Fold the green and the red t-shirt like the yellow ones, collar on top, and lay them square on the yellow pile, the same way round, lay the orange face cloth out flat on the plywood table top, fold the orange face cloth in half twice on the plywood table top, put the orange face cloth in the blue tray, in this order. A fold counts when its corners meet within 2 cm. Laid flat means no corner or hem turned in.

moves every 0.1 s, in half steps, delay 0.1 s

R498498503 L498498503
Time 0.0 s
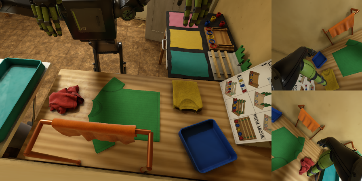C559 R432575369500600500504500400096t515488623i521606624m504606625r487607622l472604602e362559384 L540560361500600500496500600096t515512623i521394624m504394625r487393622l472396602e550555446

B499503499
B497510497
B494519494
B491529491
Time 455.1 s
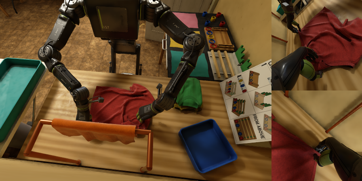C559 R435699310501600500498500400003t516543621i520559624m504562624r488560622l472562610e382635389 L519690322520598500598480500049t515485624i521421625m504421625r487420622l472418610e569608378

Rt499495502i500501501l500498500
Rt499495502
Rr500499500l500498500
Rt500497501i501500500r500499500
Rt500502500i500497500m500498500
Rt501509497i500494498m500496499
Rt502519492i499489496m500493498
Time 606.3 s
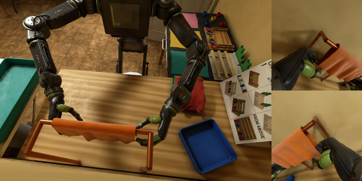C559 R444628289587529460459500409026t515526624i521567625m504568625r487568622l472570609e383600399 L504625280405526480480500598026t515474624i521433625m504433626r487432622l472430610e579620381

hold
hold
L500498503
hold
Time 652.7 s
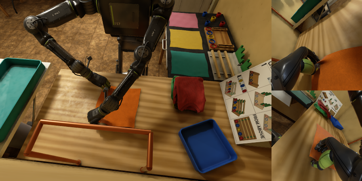C559 R447698378510599497596490473040t515519624i521574626m504574626r487575621l472577609e366613420 L443699320497600499597504523000t516456622i521441625m504443624r488447622l472444609e510629381

R502506501
hold
Rt500504500i500497500m500499500r500497500l500497500
R502504504t500508499i500495499m500497499r500493500l500493500
Rt500516497i499491498m500495499
Rt501526493i499488497m500493498l500495500
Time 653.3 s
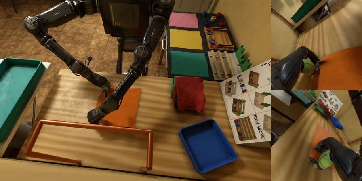C559 R447698378509600497596490473034t516522624i521570625m504573625r487570621l472573609e366613420 L443699320497600499597504523000t516456622i521441625m504443624r488447622l472444609e510629381

Rt502524492i499488497m500493498r500497500l500497500
Rt501509498i500494499m500495499r500497500l500496500
R502500501t500497502i500499500m500498500r500496500l500495500
R502502501t499493504i501500501m500499501r500496500
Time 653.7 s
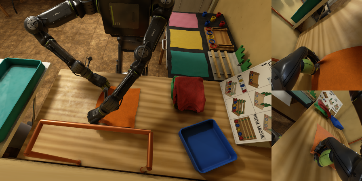C559 R447698378510599497596490474005t517543619i520561623m504566623r487566621l472568609e366614420 L443699320497600499597504523000t516456622i521441625m504443624r488447622l472444609e510629381

R503504502t499492503i500501501r500496500l500496500
Rt499493502r500497500
Ri500502501m500500501r500497500l500498500
R502504501t500495502i501503502
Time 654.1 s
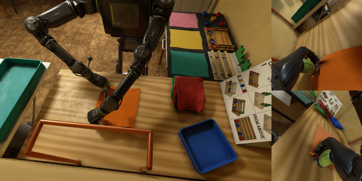C559 R447699378510599497596489473012t516536622i520560624m504565624r487561621l472563609e366614420 L443699320497600499597504523000t516456622i521441625m504443624r488447622l472444609e510629381

Rr500499500
Rt499494502i500504501m500501501r500503500l500502500
R500506503t499497501i500502500r500499500l500499500
Rt500502500i500499500m500499500
R500504503t500507498i500496499m500498499
hold
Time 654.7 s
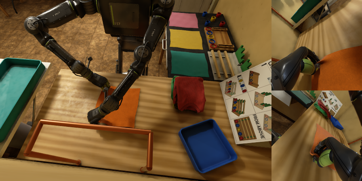C559 R447698378510599497596489473011t516537623i521560624m504564624r487559621l472562609e366614420 L443699320497600499597504523000t516456622i521441625m504443624r488447622l472444609e510629381

R500504503t501513496i500493498m500496499l500499500
Rt502515494i500491497m500495499
Rt503519492i499489496m500494498
R500506503t503519491i499487495m501493498r500499500l500499500
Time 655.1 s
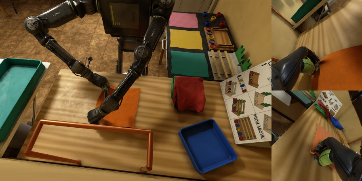C559 R447698378510599496596489473002t515544621i521559624m504562624r487559621l472561609e366614420 L443699320497600499597504523000t516456622i521441625m504443624r488447622l472444609e510629381

Rr500498500l500498500
R500504503i499486495m501494498
Rt503518491m500494498
Rr500499500
Rt504519491i500485495m500493498r500499500l501499500
hold
Rr500499500
Rt504520490i499484494r500498500l500498500
Rm500493497
